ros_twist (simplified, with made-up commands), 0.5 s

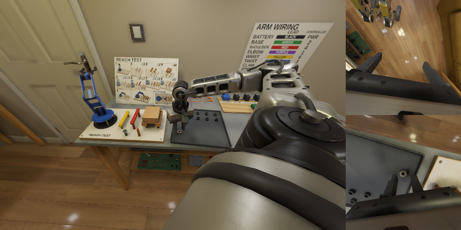R 334 -378 39, 0 -1 -100, 45 89 0, 32. L 236 327 343, 0 0 -100, 0 100 0, 110. Base. Head -48 40. Camera 96 -63 455, 51 -57 -64, -75 -67 0

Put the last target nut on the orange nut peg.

right_twist: {linear: {x: 0.000, y: 0.000, z: -0.034}, angular: {x: 0.00, y: 0.00, z: -0.01}}
right_gripper: {position: 0.032}
left_twist: {linear: {x: 0.000, y: 0.000, z: 0.000}, angular: {x: 0.00, y: 0.00, z: 0.00}}
left_gripper: {position: 0.110}
cmd_vel: {linear: {x: 0.000, y: 0.000}, angular: {z: 0.000}}
head: {pan: 0.00, tilt: 0.00}
